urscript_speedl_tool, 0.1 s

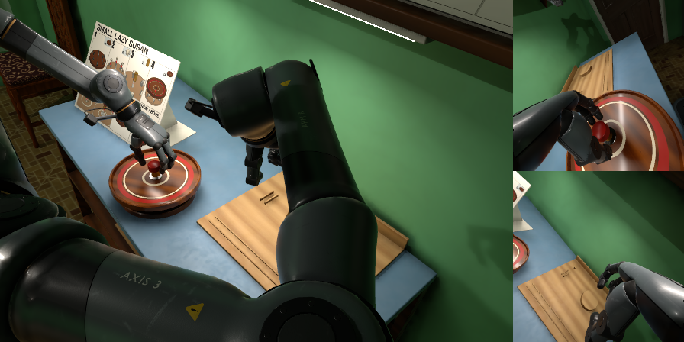R 39 461 539, 0 100 0, 55 0 83, 27, tips 17 17 108, 27 76 109, 6 44 75, -13 40 67. L -241 677 802, -1 100 0, -94 -1 34, 46, tips 17 -15 123, 26 -78 124, 6 -78 125, -13 -40 67. Base. Camera 776, 3 65 76, 100 -4 0

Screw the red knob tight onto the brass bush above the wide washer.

speedl(in_tool([0.000, 0.000, 0.000, 0.00, 0.00, 0.00]), a=5) # right
rq_move(183) # right
set_thumb([0.000, 0.000, 0.000]) # right
set_index([0.000, 0.000, 0.000]) # right
set_middle([0.000, 0.000, 0.000]) # right
set_ring([0.000, 0.000, 0.000]) # right
speedl(in_tool([0.000, 0.000, 0.000, 0.00, 0.00, 0.00]), a=5) # left
rq_move(132) # left
set_thumb([0.000, 0.000, 0.000]) # left
set_index([0.000, 0.000, 0.000]) # left
set_middle([0.000, 0.000, 0.000]) # left
set_ring([0.000, 0.000, 0.000]) # left
set_base([0.000, 0.000, 0.00])
